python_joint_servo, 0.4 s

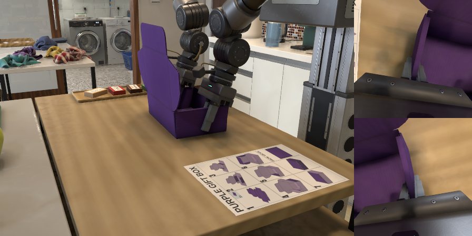R joints 88 5 -122 98 -60 -27 3, 519 -76 25, 35 -2 -94, -3 -100 1, 9. L joints 89 17 -125 104 -54 -29 -7, 523 148 26, 35 0 -94, -2 -100 -1, 9. Torso joints 835. Base. Camera 938 903 351, -38 -86 -33, -91 41 0
right.servo_j([1.529, 0.091, -2.129, 1.709, -1.047, -0.468, 0.061])
right.gripper.move(0.009)
left.servo_j([1.558, 0.288, -2.181, 1.820, -0.938, -0.506, -0.119])
left.gripper.move(0.009)
torso.move(0.835)
base.move(0.000, 0.000, 0.000)

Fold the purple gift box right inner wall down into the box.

right.servo_j([1.541, 0.099, -2.129, 1.720, -1.035, -0.451, 0.058])
right.gripper.move(0.030)
left.servo_j([1.542, 0.286, -2.185, 1.809, -0.925, -0.510, -0.127])
left.gripper.move(0.000)
torso.move(0.834)
